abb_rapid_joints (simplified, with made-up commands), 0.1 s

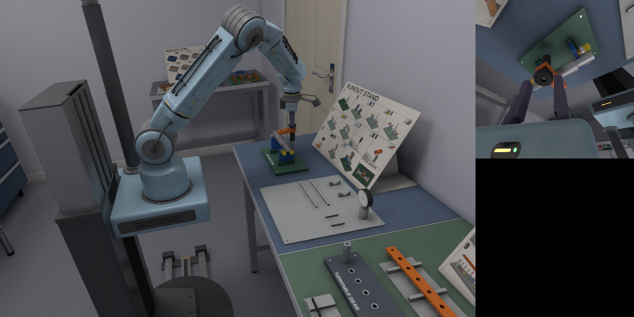R joints 7 41 40 100 -48 60 -126, 551 176 162, 0 0 -100, -40 -92 0, 37. Torso joints 537. Base. Camera 165 -891 611, 13 88 -46, 98 -19 -8
MoveAbsJ [7.0,40.9,39.9,99.7,-48.4,60.2,-125.6], v10, fine, tool0;
g_MoveTo 36.6;
Set_torso [537.4];
Set_base [0.0,0.0,0.0];

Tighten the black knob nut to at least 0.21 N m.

MoveAbsJ [6.5,41.8,39.2,100.2,-48.9,58.5,-124.2], v80, fine, tool0;
Set_base [0.0,-0.1,0.0];
